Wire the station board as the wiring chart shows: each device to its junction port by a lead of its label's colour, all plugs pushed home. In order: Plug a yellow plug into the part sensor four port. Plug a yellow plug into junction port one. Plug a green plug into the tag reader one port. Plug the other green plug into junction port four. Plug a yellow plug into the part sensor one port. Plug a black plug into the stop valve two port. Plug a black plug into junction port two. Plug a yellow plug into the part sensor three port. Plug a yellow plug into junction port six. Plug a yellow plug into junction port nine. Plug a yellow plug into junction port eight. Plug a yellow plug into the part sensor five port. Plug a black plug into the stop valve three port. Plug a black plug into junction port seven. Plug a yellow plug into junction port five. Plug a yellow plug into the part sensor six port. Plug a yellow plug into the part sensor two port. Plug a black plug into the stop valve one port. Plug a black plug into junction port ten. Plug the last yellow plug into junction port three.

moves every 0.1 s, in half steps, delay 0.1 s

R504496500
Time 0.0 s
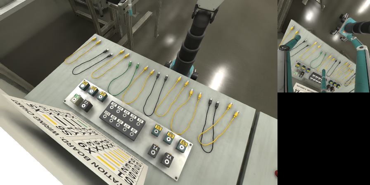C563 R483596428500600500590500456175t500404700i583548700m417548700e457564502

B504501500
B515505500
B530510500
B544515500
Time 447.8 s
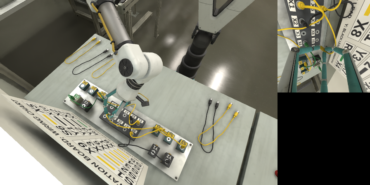C563 R462644297445579472432439460016t500478699i508506700m491508701e463547387

R502514498
hold
hold
hold
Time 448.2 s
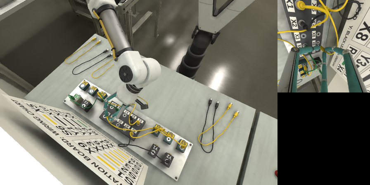C563 R461647296446579472432439460016t500478699i508506700m491508701e463548386

R504496500498502500500
R504496500492510497500
R506498501486518497500
R508500501482524494500
R508502501482524494500
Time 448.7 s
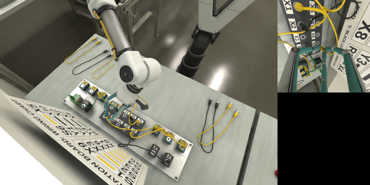C563 R462647296445578471429438467016t500478699i508506700m491508701e463549386

R506502501486518495500
R506504501
R504504502
hold
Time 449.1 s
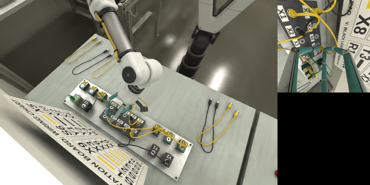C563 R462647296445578471424438478016t500478699i508506700m491508701e463550386

R504502502
R504502500
R504502500
hold
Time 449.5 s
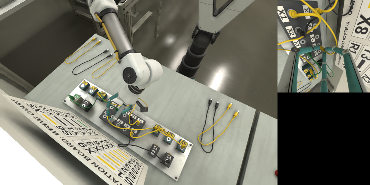C563 R462648296445578471424438478016t500478699i508506700m491508701e463551386

R504500500
R502500502
R502502500
R502502500
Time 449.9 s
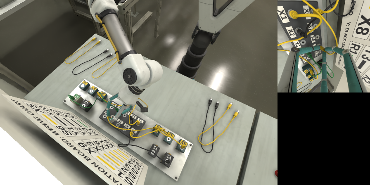C563 R463649296445578471424438478016t500478699i508506700m491508701e463551385

hold
hold
hold
R502496502
R502492500
